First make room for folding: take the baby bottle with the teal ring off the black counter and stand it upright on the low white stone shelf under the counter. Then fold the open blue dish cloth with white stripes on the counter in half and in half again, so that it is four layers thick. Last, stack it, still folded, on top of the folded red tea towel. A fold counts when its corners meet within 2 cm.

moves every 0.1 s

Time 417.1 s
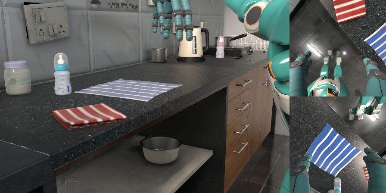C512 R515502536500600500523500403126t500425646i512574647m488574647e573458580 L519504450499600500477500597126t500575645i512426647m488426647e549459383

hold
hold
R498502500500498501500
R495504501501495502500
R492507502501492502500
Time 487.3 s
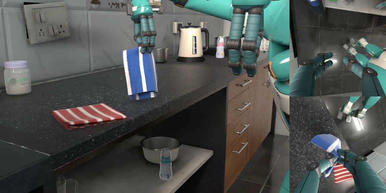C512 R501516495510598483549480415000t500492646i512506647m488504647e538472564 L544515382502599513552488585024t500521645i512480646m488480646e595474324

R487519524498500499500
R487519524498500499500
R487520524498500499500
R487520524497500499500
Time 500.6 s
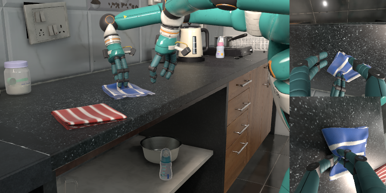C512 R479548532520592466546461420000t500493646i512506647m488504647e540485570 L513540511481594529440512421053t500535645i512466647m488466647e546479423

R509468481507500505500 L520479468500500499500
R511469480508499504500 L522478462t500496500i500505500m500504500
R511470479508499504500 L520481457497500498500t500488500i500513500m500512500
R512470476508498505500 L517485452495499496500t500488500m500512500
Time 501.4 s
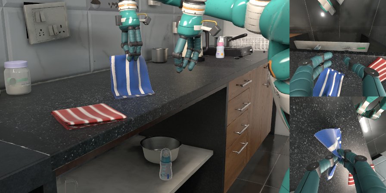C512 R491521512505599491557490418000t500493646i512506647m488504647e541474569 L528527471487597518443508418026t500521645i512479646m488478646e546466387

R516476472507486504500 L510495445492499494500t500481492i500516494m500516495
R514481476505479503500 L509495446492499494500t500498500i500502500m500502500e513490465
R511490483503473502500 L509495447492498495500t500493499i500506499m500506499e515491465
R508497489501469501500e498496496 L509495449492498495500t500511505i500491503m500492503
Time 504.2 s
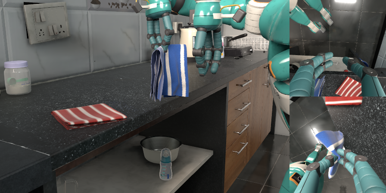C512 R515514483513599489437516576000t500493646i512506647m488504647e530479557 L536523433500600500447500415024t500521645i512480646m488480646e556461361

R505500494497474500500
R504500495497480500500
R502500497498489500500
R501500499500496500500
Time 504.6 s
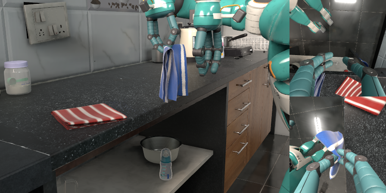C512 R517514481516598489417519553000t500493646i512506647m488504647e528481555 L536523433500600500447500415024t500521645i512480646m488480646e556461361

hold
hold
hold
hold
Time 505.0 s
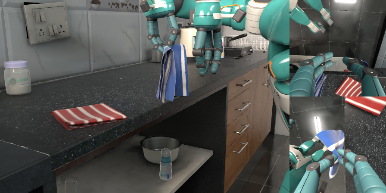C512 R517514481516598490417519552000t500493646i512506647m488504647e528481555 L536523433500600500447500415024t500521645i512480646m488480646e556461361

hold
hold
hold
hold
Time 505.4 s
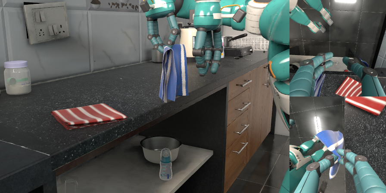C512 R517514481516598490417519552000t500493646i512506647m488504647e528481555 L536523433500600500447500415024t500521645i512480646m488480646e556461361

hold
hold
hold
hold
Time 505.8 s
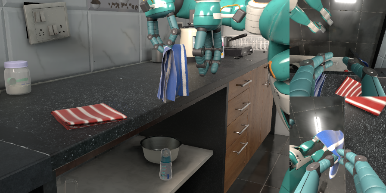C512 R517514481516598490417519552000t500493646i512506647m488504647e528481555 L536523433500600500447500415024t500521645i512480646m488480646e556461361

hold
hold
hold
hold
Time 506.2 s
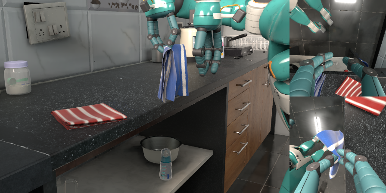C512 R517514481516598490417519552000t500493646i512506647m488504647e528481555 L536523433500600500447500415024t500521645i512480646m488480646e556461361

hold
hold
hold
hold
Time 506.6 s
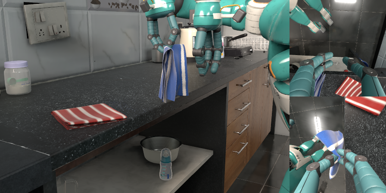C512 R517514481516598490417519552000t500493646i512506647m488504647e528481555 L536523433500600500447500415024t500521645i512480646m488480646e556461361

hold
hold
hold
hold
R489505507499500499500e503501505
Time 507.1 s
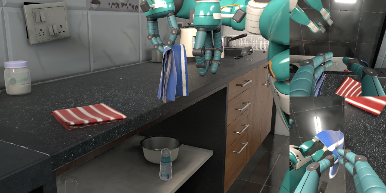C512 R517514481516598490417519552000t500493646i512506647m488504647e528481555 L536523433500600500447500415024t500521645i512480646m488480646e556461361

R479510514e505502508
R475514517499500498500
R476517516499500498500
R478520515499500498500
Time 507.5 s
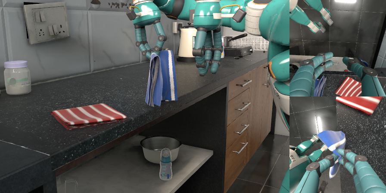C512 R507520487519597488417523552000t500493646i512506647m488504647e530483558 L536523433500600500447500415024t500521645i512480646m488480646e556462361

R479522515498500498500 L498501502t500504500i500496500m500496500
R479523514498500497500 L490502511t500513500i500487500m500487500
R479523514498500497500 L481504521t500518500i500482500m500482500
R479524514498500497500 L475505527t500514500m500486500
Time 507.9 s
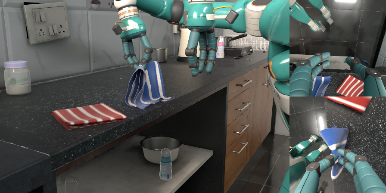C512 R497529493524596485419528551000t500493646i512506647m488504647e530488559 L532524438500600500447500415045t500532646i512470647m488470647e553463366

R480524514498500497500 L472505529i500492500
R480523513498500497500 L472505530
R480521513498500497500 L472505530
R481520514498500497500 L472506530
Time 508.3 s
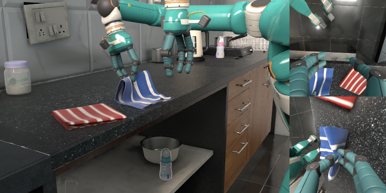C512 R488539499529594482420535550000t500493646i512506647m488504647e528493557 L519526450501600500447500415060t500539646i512462647m488463647e547466382

R482519513498500497500 L472506530
R482519513498500497500 L472507530
R482518512498500498500 L473509528
R483514511499500499500 L476512525
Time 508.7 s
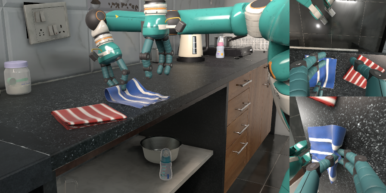C512 R480548504534592478422540548000t500493646i512506647m488504647e526498553 L507530463501600500447500415060t500539646i512462647m488462647e544471399

R487509509 L480514521
R493504504 L483515517
L485516515
R500500500 L487516514
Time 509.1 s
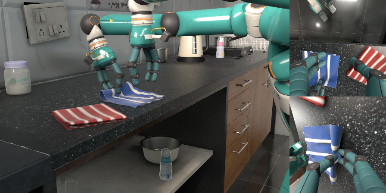C512 R476550506534591478422541548000t500493646i512506647m488504647e524499550 L498536471500600500447500415060t500539646i512462647m488462647e544477412

L489515512
L493509507
hold
L500500500
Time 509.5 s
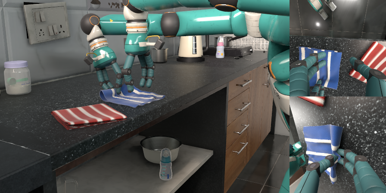C512 R476550506534591478422540548000t500493646i512506647m488504647e524499550 L495540475500600500447500415060t500539646i512462647m488462647e544481419

hold
hold
L500502500500503500500
L501504500500507499500
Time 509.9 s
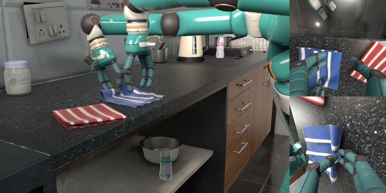C512 R476550506534592478422540548000t500493646i512506647m488504647e524499550 L495541475500600500445500416060t500539646i512462647m488462647e544481418

L501504500500508499500
L501504500501508500500
L501504500501508500500
L501504499500508500500
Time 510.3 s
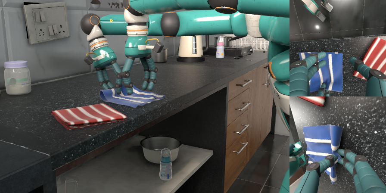C512 R476550506534592478422540548000t500493646i512506647m488504647e524499550 L496542475500600501436501423060t500539646i512462647m488462647e544482417

L501505499500508499500
L501505499500508499500
L501504500501508500500
L501504500501508500500
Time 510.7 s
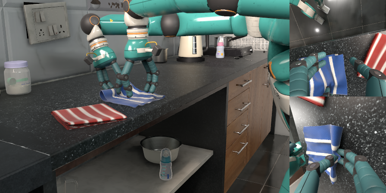C512 R476550506534592478422540548000t500493646i512506647m488504647e524499550 L496545474501600501426502433060t500539646i512462647m488462647e544483417

L501504499500508499500
L502504500500508499500
L501504500501508500500
L501505499501507500500
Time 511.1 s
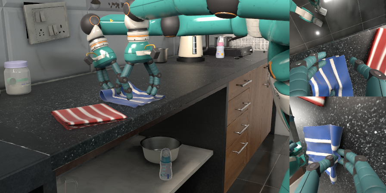C512 R476550506534592478422540548000t500493646i512506647m488504647e524499550 L497546474502600501418503442060t500539646i512462647m488462647e543484416

L501505499500507500500
L501504500500508500500
L501504500500508499500
L501505499500508499500
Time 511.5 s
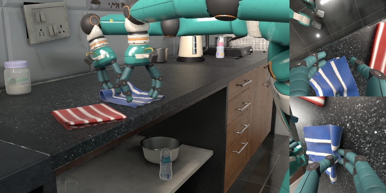C512 R476550506534592478422540548000t500493646i512506647m488504647e524499550 L497548474503600501412503452060t500539646i512462647m488462647e543486416

L501508500501506500500
L502511501501503500500
L502510503500502500500
L502508504
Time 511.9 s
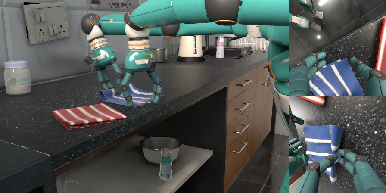C512 R476550506534592478422540548000t500493646i512506647m488504647e524499550 L498552474504600502409504458060t500539646i512462647m488462647e543488416

L503504505
L504503506
L504502507
L505502507
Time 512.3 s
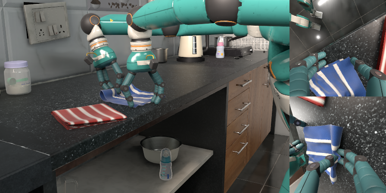C512 R476550506534592479422540548000t500493646i512506647m488504647e524499550 L499553476503600501409503458062t500541645i512462647m488462647e543488417

L505502506t500498500
L505502506t500497500
L505502507
L505502507t500496500
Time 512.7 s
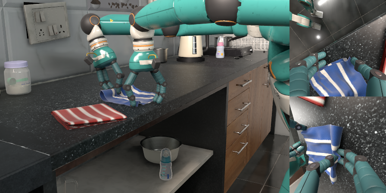C512 R476550506534592479422540548000t500493646i512506647m488504647e524499550 L500553478502600501409503458062t500541645i512462647m488462647e544488419

hold
Lt500496500
hold
Lt500496500
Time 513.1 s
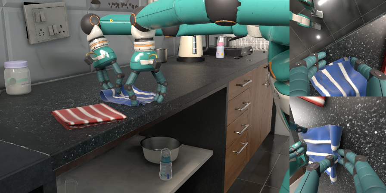C512 R476550506534592478422540548000t500493646i512506647m488504647e524499550 L501553480502600501409503458061t500540645i512462647m488462647e544488419

hold
Lt500496500
L500498499500499499500
L499494498500498499500
L499490499500495500500t500499500
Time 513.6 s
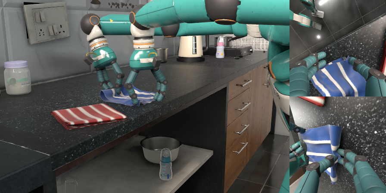C512 R476550506534591478422540548000t500493646i512506647m488504647e524499550 L501551479503600501410503456057t500536646i512462647m488462647e544487419

L502490502500493501500t500502500
L503490503500493501500
L502491503499494501500
L501495502
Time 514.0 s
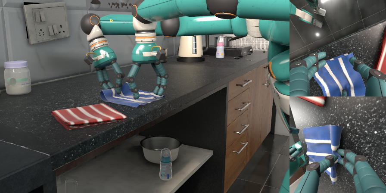C512 R476550506534592478422540548000t500493646i512506647m488504647e524499550 L502547481501600501415501448059t500538646i512462647m488462647e544484419

L501498501500499500500t500501500
L500500500
hold
hold
L500500500
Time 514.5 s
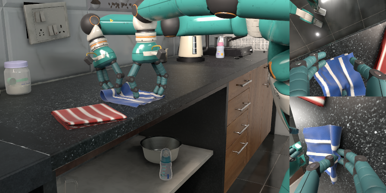C512 R476550506534592478422540548000t500493646i512506647m488504647e524499550 L502547481501600501415501447060t500539645i512462647m488462647e544484419

L500500501500497500500t500508500i500492500m500492500
L501501504500492500500t500510500i500490500m500490500
L502501506501487500500i500491500m500491500
L502501508501484500500
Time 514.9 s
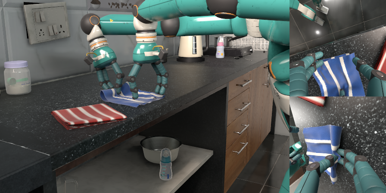C512 R476550506534592478422540548000t500493646i512506647m488504647e524499550 L502547482501600502422502438076t500547646i512454647m488454647e544484420

L502502508501483501500t500502500
L502502508501483501500
L501502508501483501500
L502502508501483500500
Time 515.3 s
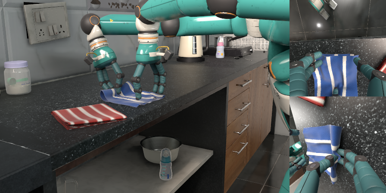C512 R476550506534592478422540548000t500493646i512506647m488504647e524499550 L503548485499600503438502422080t500549646i512452647m488452647e545484422

L502502507501484500500
L501502506501488501500
L500503504500491501500
L500504502500494501500
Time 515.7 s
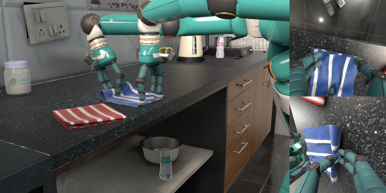C512 R476550506534592478422540548000t500493646i512506647m488504647e524499550 L503549488498600504457502410080t500549646i512452647m488452647e546484424

L500504502501495501500
L500505501501495501500
L500504501500496500500
hold
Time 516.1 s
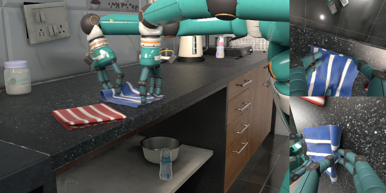C512 R476550506534592478422540548000t500493646i512506647m488504647e524499550 L503551489496600505464503407080t500549646i512452647m488452647e545485424

hold
L499502499t500503500i500497500m500497500
L499503499
L499503499i500497500m500497500
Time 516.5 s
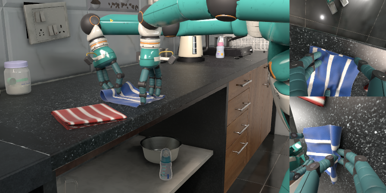C512 R476550506534592478422540548000t500493646i512506647m488504647e524499550 L503552489496600504464503407084t500551646i512450647m488451647e545486424

L499503499
L500503499
L500503499
hold
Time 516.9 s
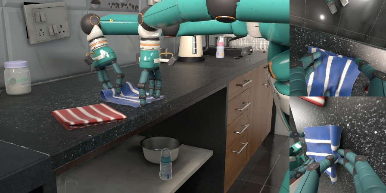C512 R476550506534592478422540548000t500493646i512506647m488504647e524499550 L503553488496600504464503407086t500551646i512449647m488449647e545486424

L500501500
Lt500501500
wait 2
L500502500t500501500
Lt500503500i500498500m500498500
L501502501t500504500m500497500
L501502502t500506500i500496500m500495500
L501502502t500506500m500495500
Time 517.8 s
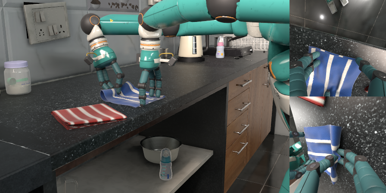C512 R476550506534592478422540548000t500493646i512506647m488504647e524499550 L503553489496600504464502407092t500555646i512447647m488446647e546486424

L501502502500500500500t500506500i500495500m500494500
L501502502t500506499i500495499m500494499
L501502502t500506499m500494499
L501502502t500506499i500495499m500494499
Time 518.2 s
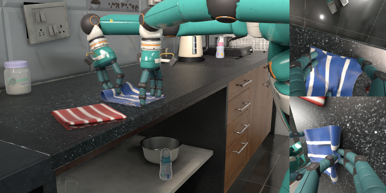C512 R476550506534592478422540548000t500493646i512506647m488504647e524499550 L503553490496600504464502407102t500560645i512442646m488441646e546486425

L501502502t500506499i500497500m500494500
L501501502t500506499m500494500
L500501502t500506500i500498501m500495500
L500501502t500506500i500498501m500496500
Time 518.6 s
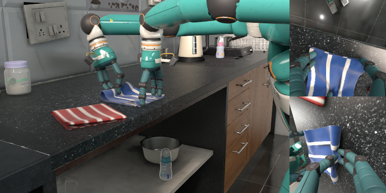C512 R476550506534592478422540548000t500493646i512506647m488504647e524499550 L504553491496600504464502407113t500566645i512439647m488435646e546487426

L501501502t500505500i500498500
Lt500503500i500498500m500499500
Lt500501500m500502500
Lt500497501i500501500m500501501
Lt500489502i500506501m500506502
Lt500481503i500512502m500512503
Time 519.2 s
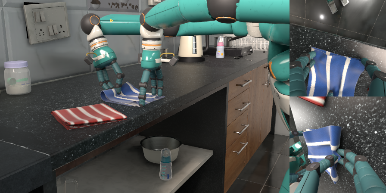C512 R476550506534592478422540548000t500493646i512506647m488504647e524499550 L504553491496600504464502407116t500568645i512438647m488434647e546486427

Lt500474503i500517502m500518503
hold
Lt500489500i500506500m500507500
Lt500497499i500501499m500502499
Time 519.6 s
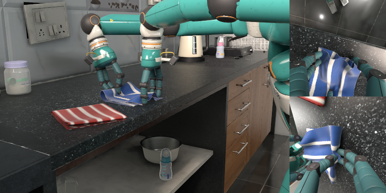C512 R476550506534592478422540548000t500493646i512506647m488504647e524499550 L504552491495600503464502407080t500547648i512453649m488449650e546486427

Lt500501499i500499499m500499499
Lt500502499i500499499m500500499
L500499501t500501499i500500499m500501498
L500494500i500501499
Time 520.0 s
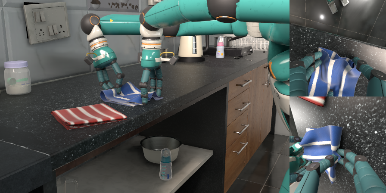C512 R476550506534591478422540548000t500493646i512506647m488504647e524499550 L504552491496600504464502407079t500547646i512453647m488451647e546486427

L502487499499502499500
L504482498498504497500t500499500i500501500m500501500
L505482498498504497500t500508500i500492500m500495500
L505484498497504498500t500516500i500484500m500487500
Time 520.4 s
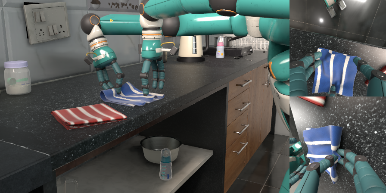C512 R476550506534592478422540548000t500493646i512506647m488504647e524499550 L506545490499600501460501409085t500551646i512450647m488449647e547483427

L503491498498503499500t500516500i500484500m500487500
L502497500t500510499
hold
L500500500
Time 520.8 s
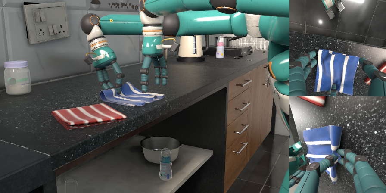C512 R476550506534592478422540548000t500493646i512506647m488504647e524499550 L506543490500600500458500409109t500564645i512437647m488438647e547481428

hold
R500494501501501501500 L502494495
R500484502503503504500 L506482487
R500475504505505506500 L510473479
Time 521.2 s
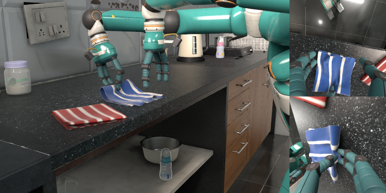C512 R476547507531593480422537551000t500493646i512506647m488504647e525497552 L507540488500600500458500409110t500564645i512437647m488438647e546478424

R500472505505506507500 L514470473
R500473506505506507500 L515474466
R500475508506506507500 L516481460
R500476510506507506500 L518486456
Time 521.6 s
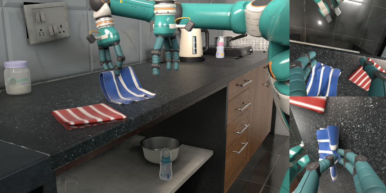C512 R476534511518597486425522562000t500493646i512506647m488504647e528490557 L515528471499600500458500409110t500564645i512437647m488438647e544469404

R500477513506507506500 L518489454
R501478516507507506500 L518492453
R501481519507508506500 L518492453
R500483520507508506500 L517492453
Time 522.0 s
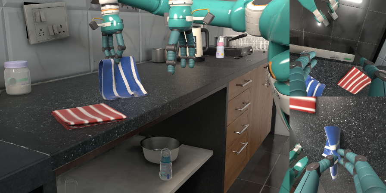C512 R476525518507600495431509572000t500493646i512506647m488504647e532485561 L524524450499600501458500409110t500564645i512437647m488438647e547465382

R500484522507508506500 L517492454
R500484522508508505500 L518492454
R500484522508507505500 L518491454
R500484521507507506500 L517491453
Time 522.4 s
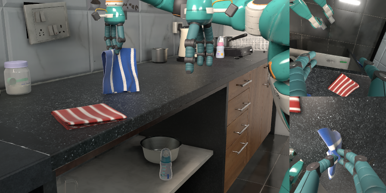C512 R475518528498600506440494580000t500493646i512506647m488504647e536481565 L532520429499600501458500409110t500564645i512437647m488438647e556463361

R501484521507508506500 L517491454
R501485520507507505500 L518492454
R500487518506506505500 L518492454
R500492512505505503500 L516492459e533498469
